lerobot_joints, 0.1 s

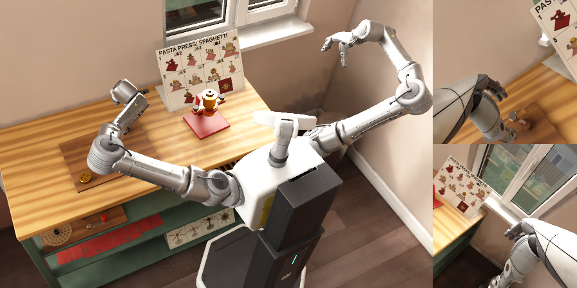R joints 42 147 -51 101 -31 55 155, 384 -544 348, 0 0 -100, 100 0 0, 104, tips 9 -10 133, 25 112 135, 7 113 135, -11 113 131. L joints 105 79 -103 112 75 -51 61, 692 319 161, 0 0 -100, -100 4 0, 68, tips 12 -9 134, 25 -92 135, 7 -93 135, -11 -43 71. Torso joints 580. Base. Camera -575 711 1554, 51 -36 -78, -51 -86 6
{"right_j1.pos": 41.7, "right_j2.pos": 146.8, "right_j3.pos": -50.7, "right_j4.pos": 101.3, "right_j5.pos": -31.1, "right_j6.pos": 55.0, "right_j7.pos": 154.6, "right_grip.pos": 100, "right_thumb_x.pos": 8.8, "right_thumb_y.pos": -9.9, "right_thumb_z.pos": 133.1, "right_index_x.pos": 24.9, "right_index_y.pos": 112.2, "right_index_z.pos": 134.9, "right_middle_x.pos": 6.5, "right_middle_y.pos": 112.7, "right_middle_z.pos": 135.3, "right_ring_x.pos": -11.4, "right_ring_y.pos": 113.1, "right_ring_z.pos": 131.4, "left_j1.pos": 104.5, "left_j2.pos": 78.7, "left_j3.pos": -103.2, "left_j4.pos": 111.6, "left_j5.pos": 74.7, "left_j6.pos": -51.2, "left_j7.pos": 60.8, "left_grip.pos": 65, "left_thumb_x.pos": 11.8, "left_thumb_y.pos": -9.0, "left_thumb_z.pos": 133.6, "left_index_x.pos": 25.4, "left_index_y.pos": -92.4, "left_index_z.pos": 135.3, "left_middle_x.pos": 6.9, "left_middle_y.pos": -93.0, "left_middle_z.pos": 134.9, "left_ring_x.pos": -10.6, "left_ring_y.pos": -43.4, "left_ring_z.pos": 70.9, "t1.pos": 579.7, "forward.pos": 0.0, "left.pos": 0.0, "turn_left.pos": 0.0}

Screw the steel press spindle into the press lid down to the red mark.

{"right_j1.pos": 41.7, "right_j2.pos": 146.8, "right_j3.pos": -50.6, "right_j4.pos": 101.2, "right_j5.pos": -31.0, "right_j6.pos": 55.1, "right_j7.pos": 154.6, "right_grip.pos": 100, "right_thumb_x.pos": 8.8, "right_thumb_y.pos": -9.9, "right_thumb_z.pos": 133.1, "right_index_x.pos": 24.9, "right_index_y.pos": 112.2, "right_index_z.pos": 134.9, "right_middle_x.pos": 6.5, "right_middle_y.pos": 112.7, "right_middle_z.pos": 135.4, "right_ring_x.pos": -11.4, "right_ring_y.pos": 113.0, "right_ring_z.pos": 131.4, "left_j1.pos": 102.5, "left_j2.pos": 78.5, "left_j3.pos": -104.4, "left_j4.pos": 112.5, "left_j5.pos": 71.0, "left_j6.pos": -49.5, "left_j7.pos": 63.6, "left_grip.pos": 47, "left_thumb_x.pos": 13.8, "left_thumb_y.pos": -19.5, "left_thumb_z.pos": 133.6, "left_index_x.pos": 25.4, "left_index_y.pos": -83.9, "left_index_z.pos": 135.3, "left_middle_x.pos": 6.9, "left_middle_y.pos": -82.1, "left_middle_z.pos": 134.9, "left_ring_x.pos": -10.6, "left_ring_y.pos": -43.0, "left_ring_z.pos": 71.1, "t1.pos": 579.1, "forward.pos": 0.0, "left.pos": 0.0, "turn_left.pos": 0.0}
